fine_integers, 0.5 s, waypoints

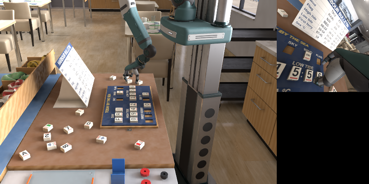R 263 -206 891, -5 -9 -99, 77 -64 2, 34, tips 15 13 124, 15 80 125, 6 44 74. Base. Camera 635 1239 1540, -25 -86 -44, -96 27 2
26258,-20556,89106,27913,13046,-1289,3356,1501,1328,12444,1488,7994,12508,589,4376,7355,0,0,0

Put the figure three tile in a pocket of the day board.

23744,-36217,86957,30899,5928,472,3381,1519,1337,12447,1484,8001,12504,582,4380,7356,-5,0,1
